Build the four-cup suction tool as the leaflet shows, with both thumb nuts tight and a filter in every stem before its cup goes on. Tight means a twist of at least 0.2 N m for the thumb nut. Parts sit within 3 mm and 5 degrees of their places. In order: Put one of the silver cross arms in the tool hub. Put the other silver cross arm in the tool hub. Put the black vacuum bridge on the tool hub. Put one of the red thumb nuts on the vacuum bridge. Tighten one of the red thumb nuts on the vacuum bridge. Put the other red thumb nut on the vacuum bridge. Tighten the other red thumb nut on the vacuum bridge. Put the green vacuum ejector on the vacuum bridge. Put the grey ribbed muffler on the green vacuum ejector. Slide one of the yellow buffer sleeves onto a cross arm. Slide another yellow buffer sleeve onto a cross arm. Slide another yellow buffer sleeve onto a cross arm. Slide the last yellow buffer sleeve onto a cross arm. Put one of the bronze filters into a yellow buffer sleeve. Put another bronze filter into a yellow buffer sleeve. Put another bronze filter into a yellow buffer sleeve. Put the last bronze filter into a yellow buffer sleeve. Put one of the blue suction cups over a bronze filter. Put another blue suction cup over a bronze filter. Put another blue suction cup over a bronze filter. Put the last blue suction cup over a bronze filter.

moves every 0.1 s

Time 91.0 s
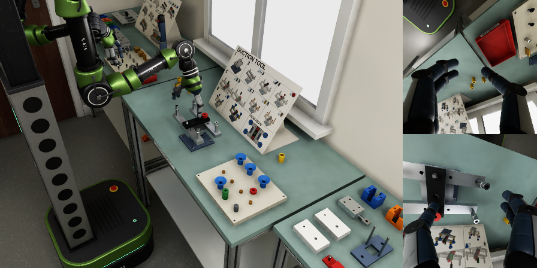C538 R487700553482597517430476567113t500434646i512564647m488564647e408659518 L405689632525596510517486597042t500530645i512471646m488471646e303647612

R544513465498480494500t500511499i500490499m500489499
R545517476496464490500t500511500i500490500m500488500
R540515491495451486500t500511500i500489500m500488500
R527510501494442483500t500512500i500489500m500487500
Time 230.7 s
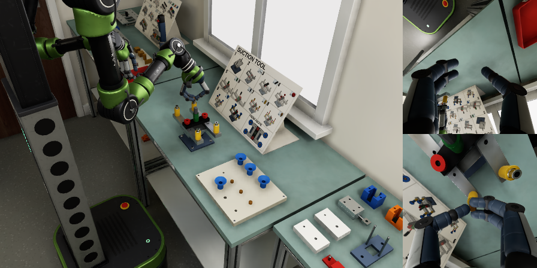C538 R494701565506600497401506511000t500492629i512508631m488508631e433658493 L426689601524596510517486598042t500530645i512471646m488471646e324647581

hold
hold
hold
Rt500501499i500499499
Rt500497500i500503500m500502500
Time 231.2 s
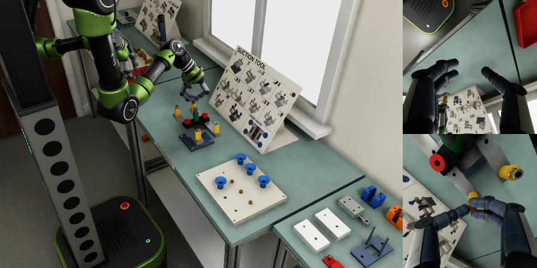C538 R494702565506600497401506511000t500491629i512508630m488508631e433658493 L426689601525596510517486598042t500530645i512471646m488471646e324647581

R499500499t500493500i500507500m500506500
Rt500492500i500508500m500508500
Ri500507500m500508500
hold
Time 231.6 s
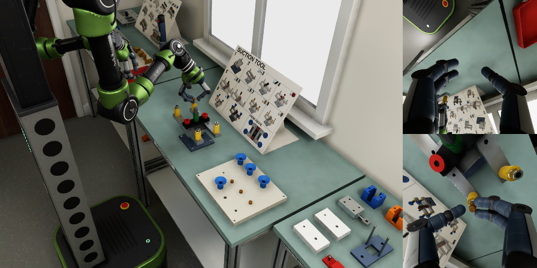C538 R494702565506600497401506511015t500484629i512516630m488516630e433659493 L426689601524596510517486598042t500530645i512471646m488471646e324647581

Ri500501500m500502500
hold
Rm500499500
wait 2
R499485500
R498470499
R500452493500502500500
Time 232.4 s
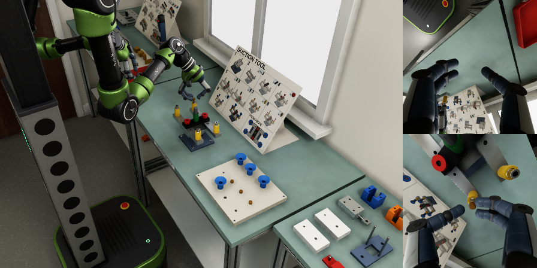C538 R494699565506600498401506511016t500483629i512516630m488516630e433658493 L426689601524596510517486598042t500530645i512471646m488471646e324647581

R504445483500505500500
R513457464500509500500
R522476447500512500500
R527498433499514501500
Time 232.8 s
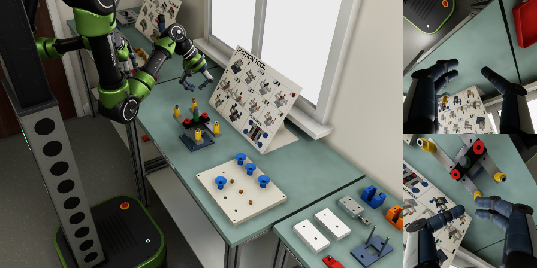C538 R496685557506600497402506519016t500483629i512516630m488516630e433659492 L426689601525596510517486598042t500530645i512471646m488471646e324647581

R530510428500515500500
R530518428500516500500
R529522430500517499500
R527525432499518499500
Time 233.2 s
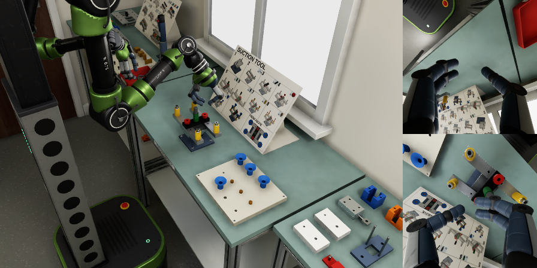C538 R506689534505600497406505535016t500483629i512516630m488516630e427659485 L426689601525596510517486598042t500530645i512471646m488471646e324647581

R525527433499518499500
R525527432499518499500
R526527431500518499500
R527526430500518499500
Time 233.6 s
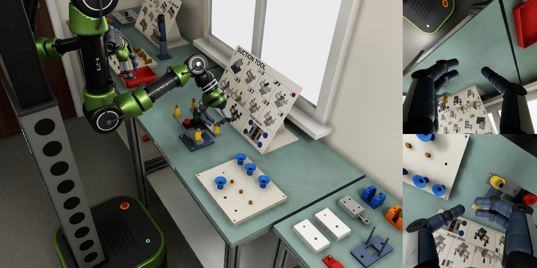C538 R513697513504600496415506553016t500483629i512516630m488516630e422658483 L426689601525596510517486598042t500530645i512471646m488471646e324647581

R528525430500518499500
R529525431499517499500
R529527433499516499500
R525535440499515499500
